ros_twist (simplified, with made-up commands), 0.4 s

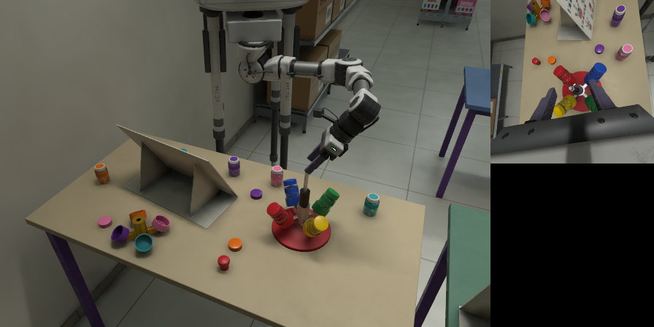R 747 112 277, -13 -54 -83, -94 33 -7, 62. Base. Camera 1608 -149 926, -80 6 -59, 9 100 -2

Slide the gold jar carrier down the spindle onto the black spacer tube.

twist: {linear: {x: -0.037, y: -0.259, z: 0.045}, angular: {x: 0.21, y: -0.28, z: -0.36}}
gripper: {position: 0.062}
cmd_vel: {linear: {x: 0.000, y: 0.000}, angular: {z: 0.000}}
